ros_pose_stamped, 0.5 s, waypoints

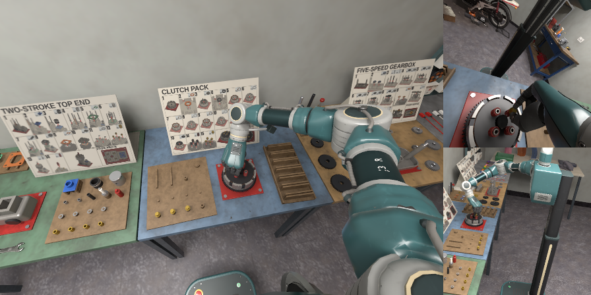R 466 -142 903, 1 0 -100, -91 42 0, 1, tips 16 35 123, 16 57 125, 7 45 62, -10 43 56, -22 42 51. Base. Head -11 53. Camera 128 -18 1528, 59 -11 -80, -19 -98 0
pose: {position: {x: 0.4663, y: -0.1416, z: 0.9033}, orientation: {x: -0.536, y: 0.844, z: 0.000, w: 0.004}}
gripper: {position: 0.0011}
thumb: {thumb_x: 0.0156, thumb_y: 0.0347, thumb_z: 0.1235}
index: {index_x: 0.0161, index_y: 0.0569, index_z: 0.1252}
middle: {middle_x: 0.0067, middle_y: 0.0447, middle_z: 0.0623}
ring: {ring_x: -0.0100, ring_y: 0.0425, ring_z: 0.0561}
little: {little_x: -0.0219, little_y: 0.0418, little_z: 0.0513}
base: {forward: 0.0000, left: 0.0000, turn_left: 0.000}
head: {pan: -0.192, tilt: 0.924}

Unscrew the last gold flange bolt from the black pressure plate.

pose: {position: {x: 0.4669, y: -0.1417, z: 0.9041}, orientation: {x: -0.847, y: 0.532, z: -0.004, w: 0.000}}
gripper: {position: 0.0000}
thumb: {thumb_x: 0.0163, thumb_y: 0.0448, thumb_z: 0.1205}
index: {index_x: 0.0180, index_y: 0.0462, index_z: 0.1213}
middle: {middle_x: 0.0066, middle_y: 0.0447, middle_z: 0.0622}
ring: {ring_x: -0.0101, ring_y: 0.0421, ring_z: 0.0566}
little: {little_x: -0.0212, little_y: 0.0407, little_z: 0.0526}
base: {forward: 0.0002, left: 0.0002, turn_left: 0.001}
